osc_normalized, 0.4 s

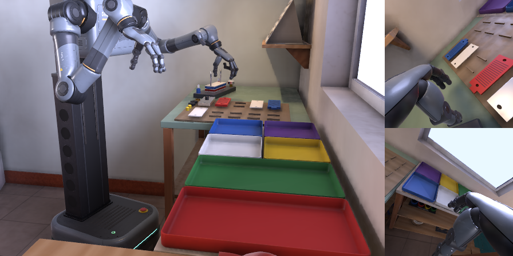R 453 -247 1042, 0 0 -100, 100 0 0, 96, tips 17 -13 122, 29 106 123, 6 107 125, -18 107 121. L 443 421 930, -9 -1 -100, -98 -15 9, 65, tips 17 -6 124, 27 -88 125, 6 -88 124, -13 -40 66. Base. Camera 1195 -1297 1198, -46 85 -28, 88 48 0

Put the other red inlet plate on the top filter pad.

[0.000, 0.000, 0.000, 0.000, 0.000, 0.000, -1.00, 0.000, 0.000, 0.000, 0.000, 0.000, 0.000, 0.000, 0.000, 0.000, 0.000, 0.000, 0.000, 0.225, -0.480, -0.241, 0.022, -0.077, 0.140, -0.31, 0.002, 0.020, -0.001, -0.001, 0.002, 0.000, 0.000, -0.013, 0.000, 0.000, 0.000, 0.012, 0.000, 0.000, 0.000]
